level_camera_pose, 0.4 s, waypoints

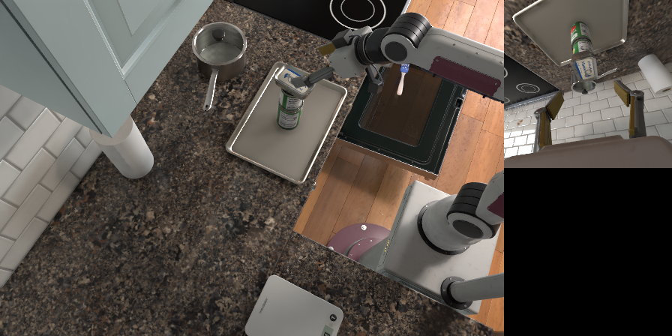R 151 773 603, -51 78 37, -59 0 -80, 112. Camera 1083, 1 92 39, 100 -1 0
R538693401449578537441500420112

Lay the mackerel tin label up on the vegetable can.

R541686399448576539441500420112
